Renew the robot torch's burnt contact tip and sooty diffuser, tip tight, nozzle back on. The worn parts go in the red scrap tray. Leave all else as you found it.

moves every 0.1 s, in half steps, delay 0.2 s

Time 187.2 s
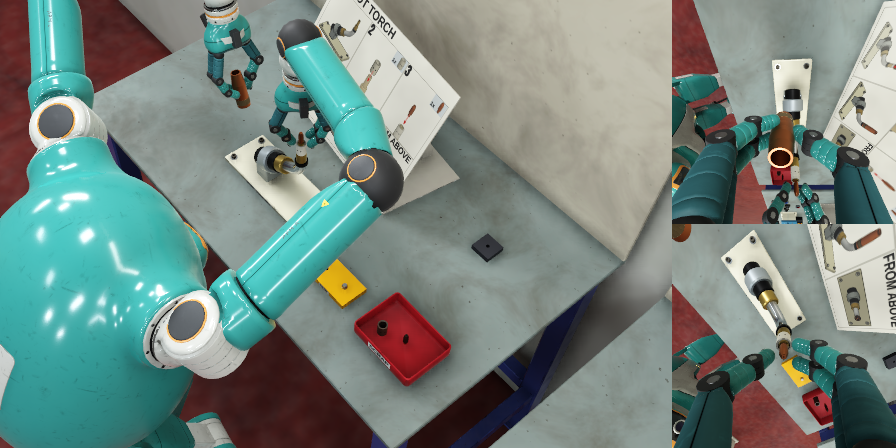C554 R492803516500600500595500531018t500481645i512517646m488516646e519748446 L461801545514597479583500556013t500516645i512488646m488484646e380753572

R502496504500422500500
R503506503497422500500
R503500503500422500500
R502498504500422500500
R502500504500422500500
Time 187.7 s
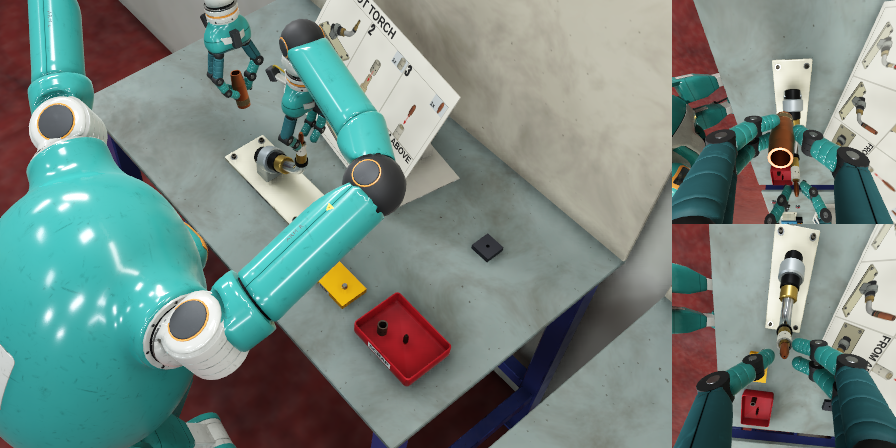C554 R492803517500600500550500587018t500481645i512517646m488516646e520752447 L461801546514597479583500556013t500516645i512488646m488484646e380753571

R502500504500420500500e502510504
R500500503500420500500 Le500500500
R499500504500422500500
R499504504500422500500e500512506
R499496504501422499500
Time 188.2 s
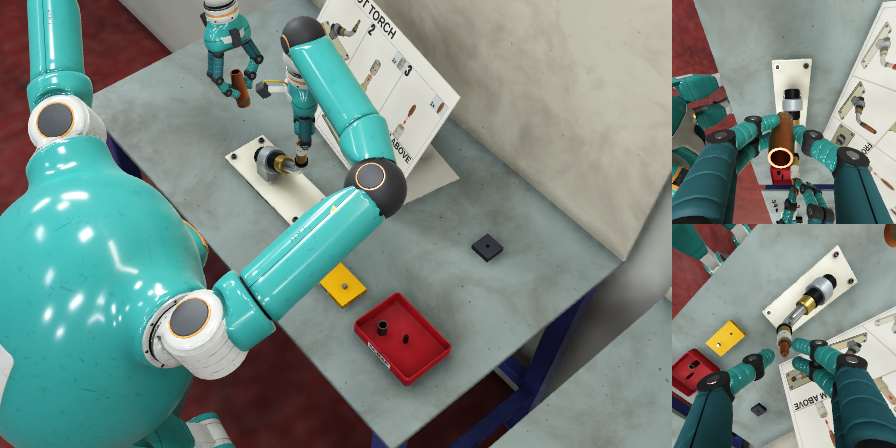C554 R492803517500600500480500598018t500481645i512517646m488516646e521756449 L461801545514597479583500556013t500516645i512488646m488484646e380753572

R497500503500422500500
R497502503499422501500
R497500503500422500500
R497500503500422500500e499504504
R496500502500422500500
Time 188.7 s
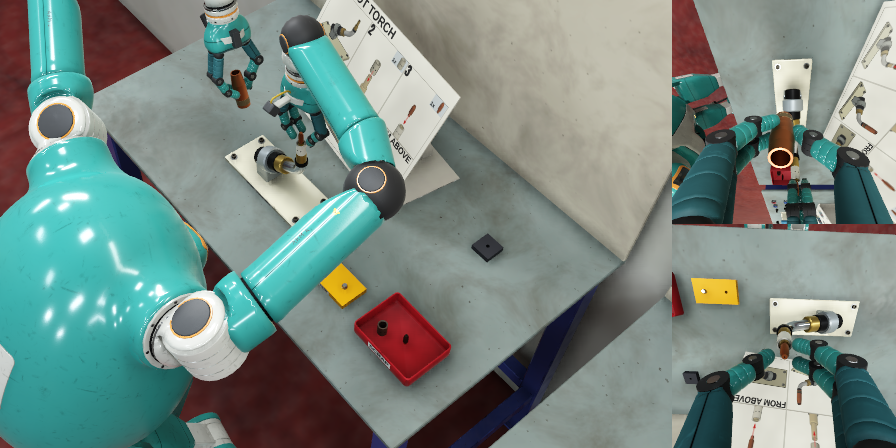C554 R492803518500600500420500560018t500481645i512517646m488516646e520759450 L461801546514597479583500556013t500516645i512488646m488484646e379753571

R496500502500422500500
R496496502500422500500
R497500500500422500500e500504503
R496500499500422500500 Le499492499
R496500499500422500500
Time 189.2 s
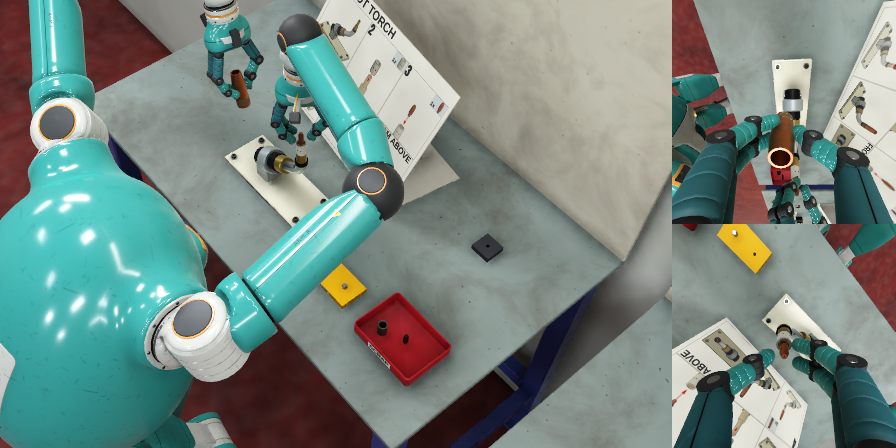C554 R491803518500600500400500492018t500481645i512517646m488516646e520760452 L461801545514597479583500556013t500516645i512488646m488484646e380754572

R496496499501422499500
R497510497500422500500e501508501
R496500499500422500500e500492497 Le500502500
R497498497500422500500
R498504496499422501500
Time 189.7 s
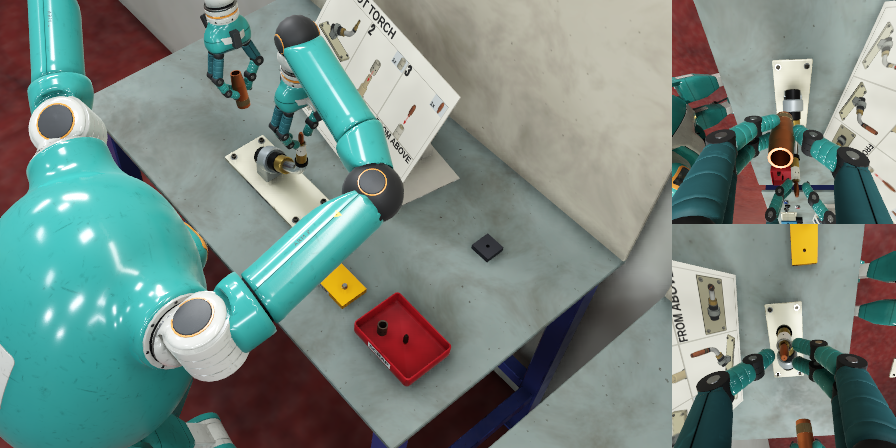C554 R490803518500600500431500428018t500481645i512517646m488516646e520760451 L461801546514597479583500556013t500516645i512488646m488484646e379752571

R497494497500424500500e501500499
R498502496500438500500 Le500498500
R500500497500456500500
R500496500500476500500
hold
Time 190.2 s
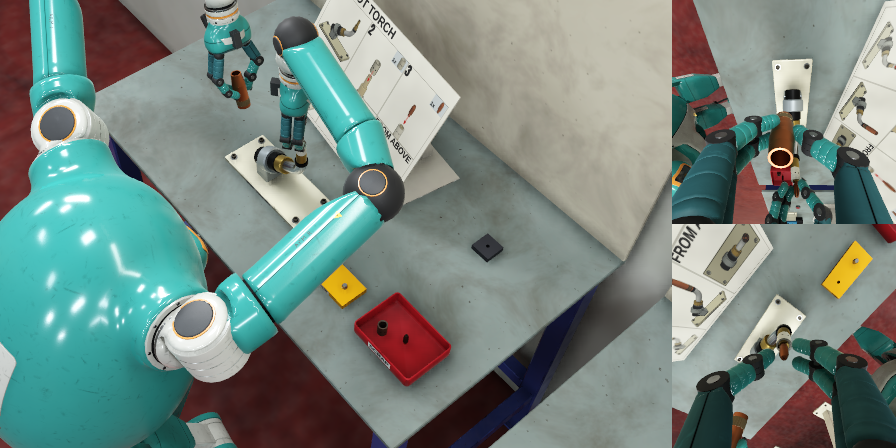C554 R490803517500600500488500401018t500481645i512517646m488516646e520760451 L461801546514597479583500556013t500516645i512488646m488484646e379752571

hold
hold
Rt500503500i500497500m500498500
Rt500502500i500499500
R499500499t500506498i500496498m500495498
Rt500501500i500499500m500499500
